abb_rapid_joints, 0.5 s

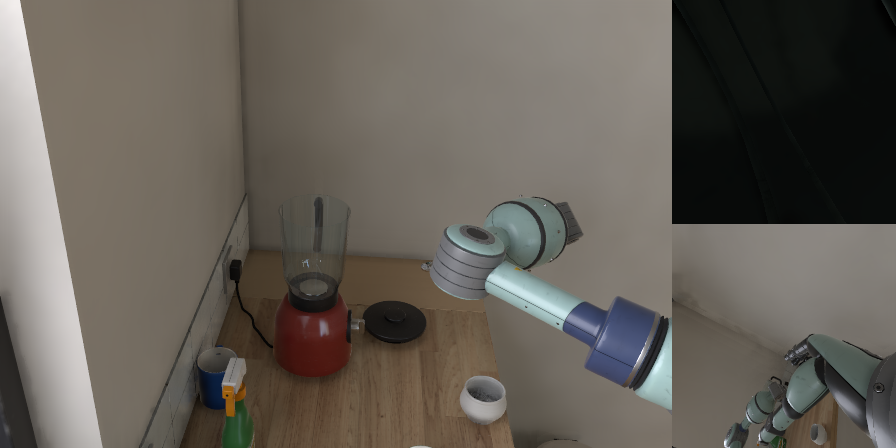R joints 43 24 0 129 -91 71 -89, 421 -81 1399, -30 95 8, 95 31 -8, 96, tips 15 -12 123, 21 106 124, 4 106 125, -13 107 122. L joints 112 63 -116 112 54 -106 -85, 513 507 1179, 48 87 -11, 33 -7 94, 0, tips 15 -41 124, 24 -53 125, 6 -53 125, -10 -43 56. Torso joints 506. Camera -649 676 1876, 88 5 -48, 7 -100 3
T_ROB_R: MoveAbsJ [42.7,24.0,-0.1,129.1,-90.6,71.2,-89.2], vmax, fine, tool0;
T_ROB_R: g_MoveTo 96.0;
T_ROB_R: Set_thumb [15.0,-11.9,123.1];
T_ROB_R: Set_index [21.1,105.6,124.2];
T_ROB_R: Set_middle [4.0,106.2,125.3];
T_ROB_R: Set_ring [-12.5,106.7,121.6];
T_ROB_L: MoveAbsJ [111.7,63.3,-116.3,111.8,53.9,-106.4,-85.5], vmax, fine, tool0;
T_ROB_L: g_MoveTo 0.0;
T_ROB_L: Set_thumb [15.1,-40.9,123.7];
T_ROB_L: Set_index [23.9,-53.1,124.7];
T_ROB_L: Set_middle [5.7,-52.6,124.7];
T_ROB_L: Set_ring [-9.9,-42.9,55.8];
Set_torso [506.0];

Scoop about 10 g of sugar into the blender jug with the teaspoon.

T_ROB_R: MoveAbsJ [42.3,24.0,-0.1,129.2,-90.7,71.1,-89.4], vmax, fine, tool0;
T_ROB_R: Set_thumb [14.9,-11.9,123.1];
T_ROB_L: MoveAbsJ [120.5,69.2,-114.1,104.6,51.5,-100.0,-108.3], vmax, fine, tool0;
T_ROB_L: Set_thumb [15.5,-55.3,117.8];
T_ROB_L: Set_index [22.0,-45.4,121.4];
T_ROB_L: Set_middle [5.4,-46.9,121.7];
T_ROB_L: Set_ring [-9.9,-42.5,56.0];
Set_torso [508.1];
